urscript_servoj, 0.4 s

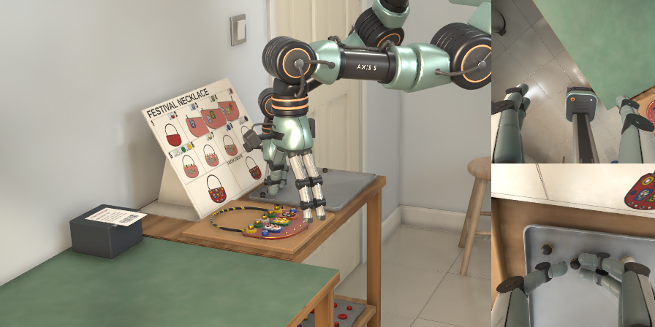R joints -5 36 61 42 -62 113, 326 -535 10, 0 0 -100, -67 -74 0, 14, tips 0 -16 129, 12 15 131, -12 15 130. L joints 41 -11 58 -9 -99 96, 614 134 243, 0 0 -100, 0 -100 0, 126, tips 0 75 145, 12 -74 147, -12 -74 147. Torso joints 945. Base. Camera 1195 1283 699, -38 -88 -29, -91 41 -4
servoj([-0.0898, 0.6308, 1.0613, 0.7258, -1.0762, 1.9788]) # right
rq_move(227) # right
set_thumb([0.000, -0.016, 0.129]) # right
set_index([0.012, 0.015, 0.131]) # right
set_middle([-0.012, 0.015, 0.130]) # right
servoj([0.7128, -0.2006, 1.0152, -0.1537, -1.7357, 1.6777]) # left
rq_move(0) # left
set_thumb([0.000, 0.075, 0.145]) # left
set_index([0.012, -0.074, 0.147]) # left
set_middle([-0.012, -0.074, 0.147]) # left
set_torso([0.945])
set_base([0.000, 0.000, 0.0000])

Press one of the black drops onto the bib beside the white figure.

servoj([-0.0750, 0.6200, 1.0305, 0.7190, -1.0628, 1.9632]) # right
rq_move(226) # right
set_middle([-0.012, 0.015, 0.131]) # right
set_base([0.000, 0.000, -0.0001])
